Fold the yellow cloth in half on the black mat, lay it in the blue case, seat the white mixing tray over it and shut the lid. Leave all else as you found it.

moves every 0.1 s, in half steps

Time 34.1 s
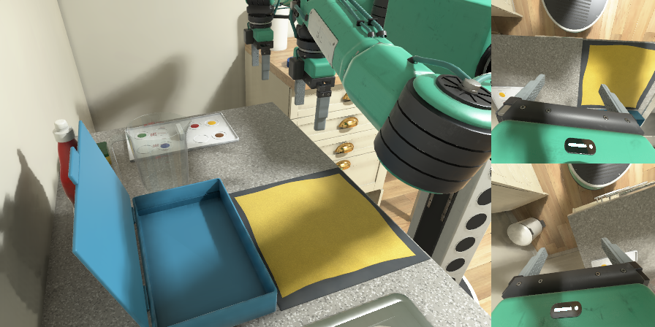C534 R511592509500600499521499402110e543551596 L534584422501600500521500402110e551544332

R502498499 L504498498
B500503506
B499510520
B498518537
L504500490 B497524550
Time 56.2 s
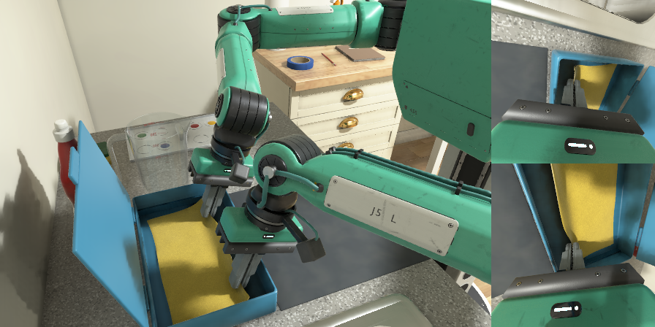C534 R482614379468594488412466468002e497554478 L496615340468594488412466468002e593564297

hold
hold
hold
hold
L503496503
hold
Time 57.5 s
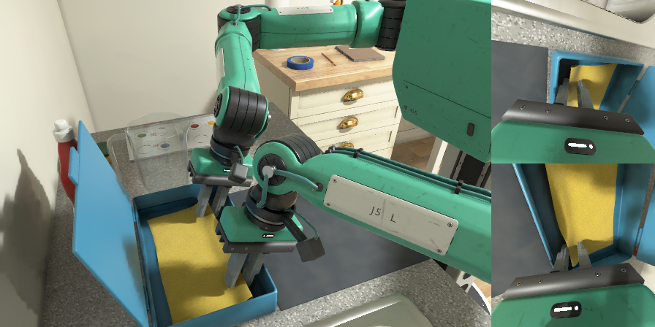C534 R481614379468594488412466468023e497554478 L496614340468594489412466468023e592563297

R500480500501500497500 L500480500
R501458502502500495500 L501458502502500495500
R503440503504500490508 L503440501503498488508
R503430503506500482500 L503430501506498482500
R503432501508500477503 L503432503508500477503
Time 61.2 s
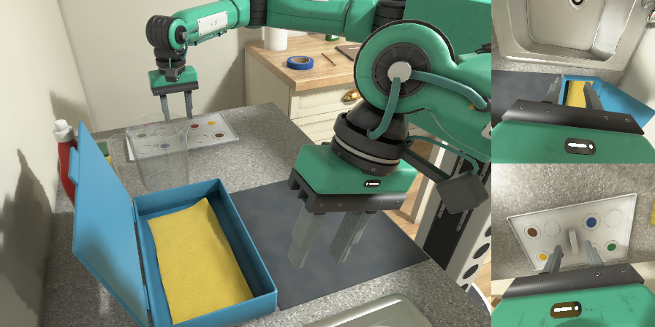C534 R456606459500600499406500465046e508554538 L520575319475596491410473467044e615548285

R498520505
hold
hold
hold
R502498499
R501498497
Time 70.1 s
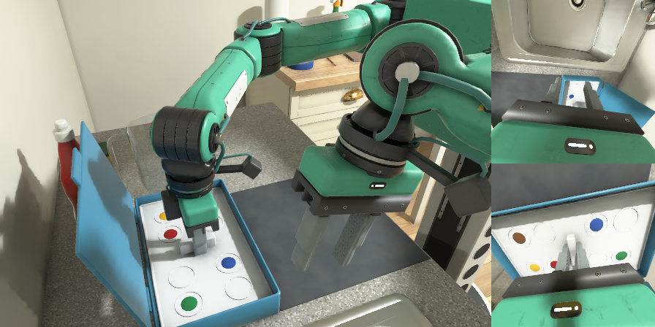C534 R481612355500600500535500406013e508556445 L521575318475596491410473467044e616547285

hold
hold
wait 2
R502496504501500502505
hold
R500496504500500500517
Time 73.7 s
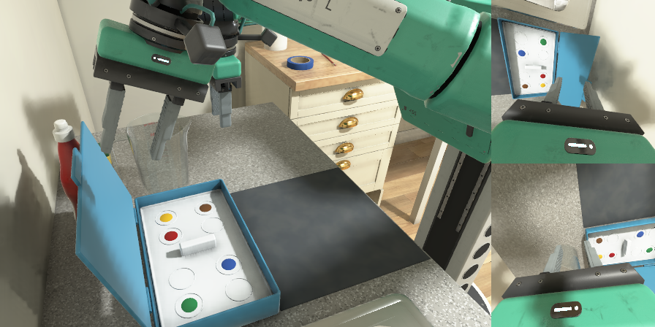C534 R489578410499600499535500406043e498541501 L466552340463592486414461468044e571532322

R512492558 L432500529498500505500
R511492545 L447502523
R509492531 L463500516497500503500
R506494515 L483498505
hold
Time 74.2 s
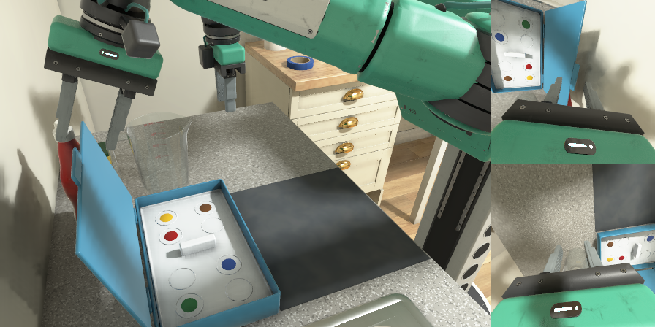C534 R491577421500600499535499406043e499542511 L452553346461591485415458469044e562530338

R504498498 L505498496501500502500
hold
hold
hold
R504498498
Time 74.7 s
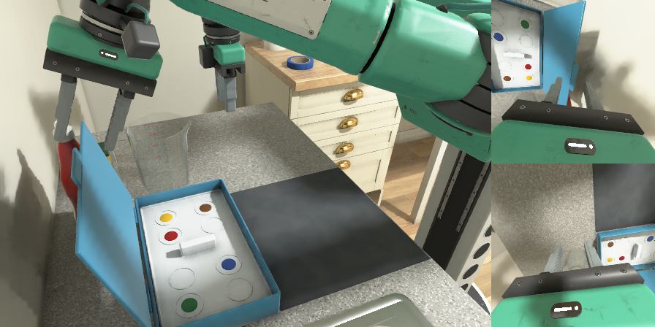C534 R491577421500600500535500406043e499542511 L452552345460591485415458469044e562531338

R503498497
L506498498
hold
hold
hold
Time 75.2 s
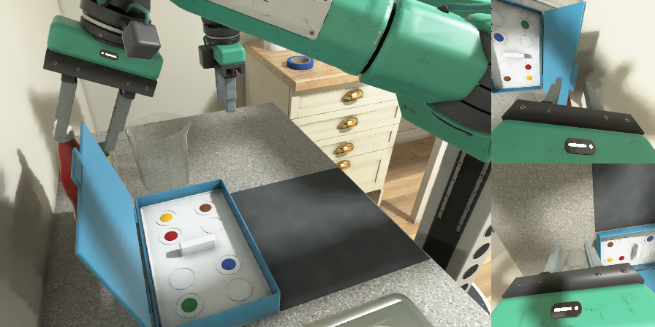C534 R491577420500600500535500406043e499542511 L452552345460591485415458469044e562531337

L499508498
L494520496500500500497
L489530494
L486534493
L489530494
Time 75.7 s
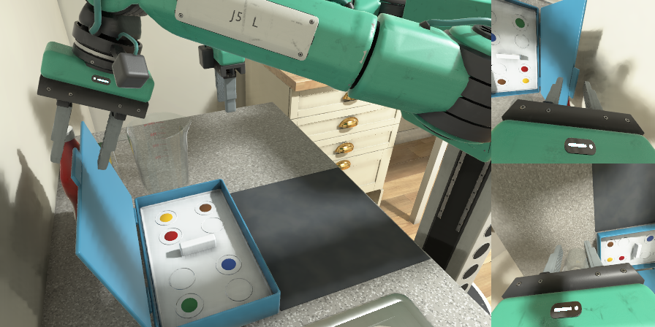C534 R491577420500600500535500406043e499542511 L448560344461591486415458469041e560534340

L496522495501500502489
L512510502499500503500
L529500507497500508489
L552494515497500512500e541506422
L568498521495502515500e547502417
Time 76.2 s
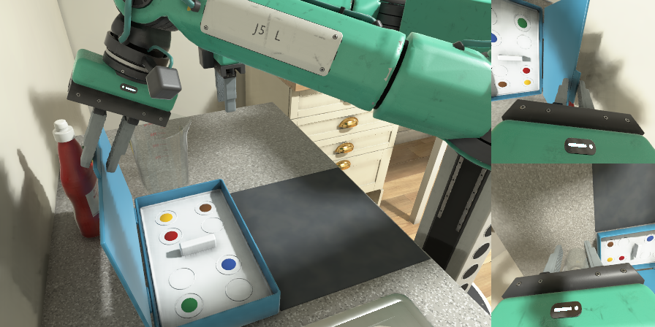C534 R491577420500600500535500406043e499542511 L455561346454587483418451470020e565536329

L579504527494502518500
L585510531495500519500
L583518532494500518500
L581526531494502518500
L577536528494502518500
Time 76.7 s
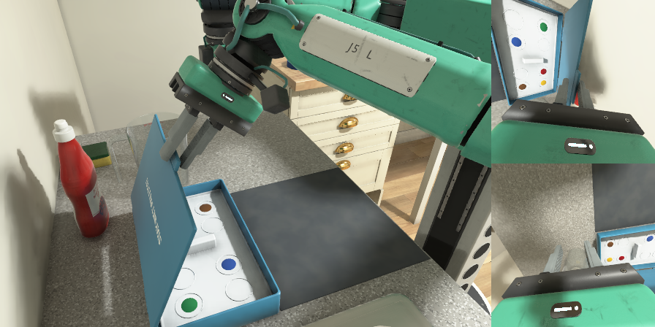C534 R491577420500600500535500406043e499542511 L478567354439576478428435474019e580540308

L575544527494500518500
L569554525493500520500e532530467
L562562524493500520500
L555566522493500518500
L550570520494500518500
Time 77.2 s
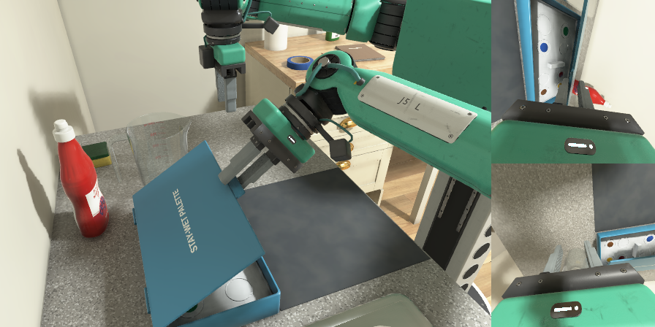C534 R491577420500600500535500406043e499542511 L495584360426562473442421479020e588549300

L542572517494502518500
L536576513493502518500
L526562511495500515500e504544498
L518546507496500510500
L510530504496500506500
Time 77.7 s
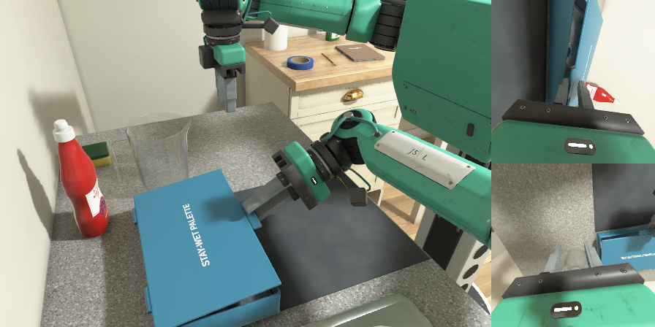C534 R491577420500600500535500406043e499542510 L502601363418549470453413483020e591562298

L505520502499500503500
L503510501499500503500
L503506501499500503500
L503506501
L503504501
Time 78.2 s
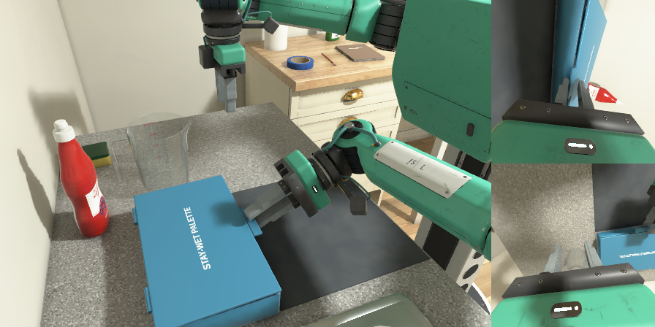C534 R491577420500600500535500406043e499542510 L502604363417548470455412484020e591565299

L502504499499500503500
L502504499
L503504501
L503504501
L503504501
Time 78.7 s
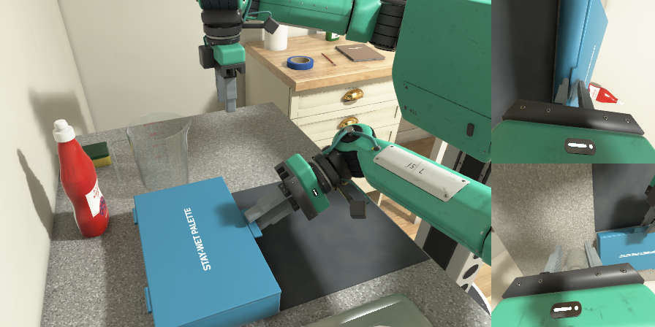C534 R491577420500600500535500406043e499542510 L502605363417547470456412484019e591566299

L502504499
hold
hold
hold
L513490505
L525480509502500499503
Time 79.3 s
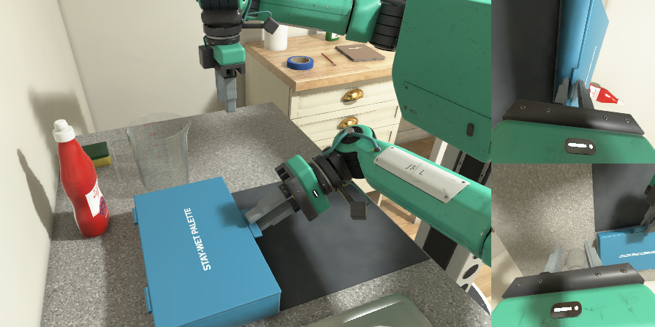C534 R491577420500600500535500406043e499542510 L503605363417547470456412484019e591567299

L535464511503500497500
L540448513503500492508e502460495
L536434513506500482500e500446496
L528426510509500475507e499444498
Re499500498 L523428508509498475500e500446500
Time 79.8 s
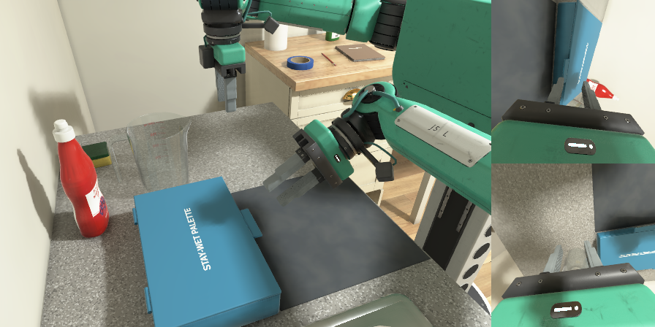C534 R491577420500600500535500406043e499542511 L512591367424558473445419480038e592556297

L521432508510498476503
L518448506507500482500
L512466503503500488500
L507482501501500493500
L503492501
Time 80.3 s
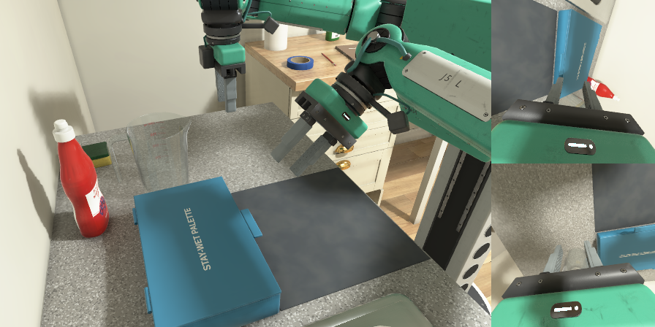C534 R491577420500600500535500406043e499542511 L516579368434571476433429476041e592547298

hold
hold
hold
hold
hold
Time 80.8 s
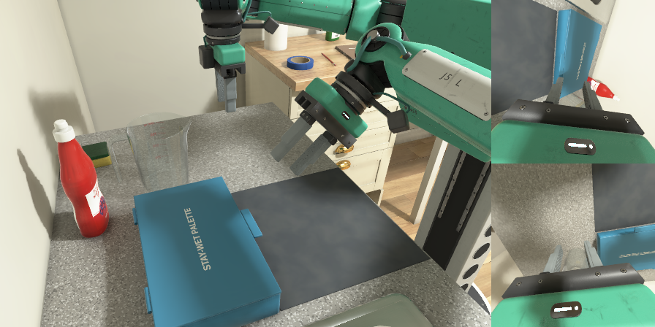C534 R491577420500600500535500406043e499542511 L516579368434571476433429476041e592547298

hold
hold
hold
hold
hold
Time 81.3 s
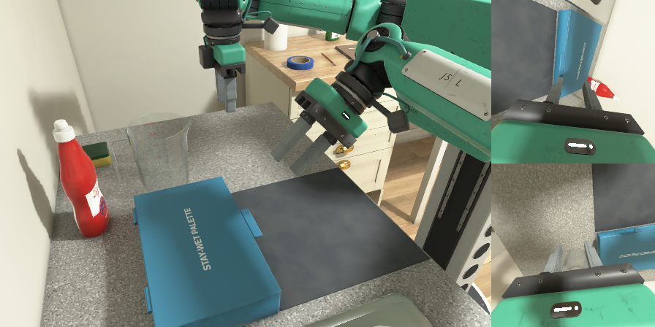C534 R491577420500600500535500406043e499542511 L516579368434571476433429476041e592547298

done
